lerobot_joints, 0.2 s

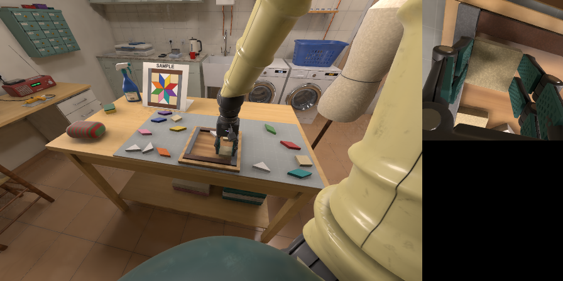R joints 168 2 -4 135 -2 -32 32, 504 -254 935, 0 0 -100, 55 83 0, 54. Torso joints 505. Base. Head -22 41. Camera 128 -32 1361, 70 -28 -66, -38 -93 0
{"j1.pos": 167.8, "j2.pos": 1.8, "j3.pos": -3.5, "j4.pos": 135.3, "j5.pos": -2.5, "j6.pos": -32.2, "j7.pos": 31.8, "grip.pos": 48, "t1.pos": 504.8, "forward.pos": 0.0, "left.pos": 0.0, "turn_left.pos": 0.0, "pan.pos": -22.2, "tilt.pos": 41.3}

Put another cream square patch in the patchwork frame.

{"j1.pos": 167.5, "j2.pos": 1.8, "j3.pos": -3.5, "j4.pos": 135.4, "j5.pos": -2.5, "j6.pos": -31.9, "j7.pos": 31.8, "grip.pos": 44, "t1.pos": 504.8, "forward.pos": 0.2, "left.pos": 0.0, "turn_left.pos": 0.0, "pan.pos": -22.2, "tilt.pos": 41.3}
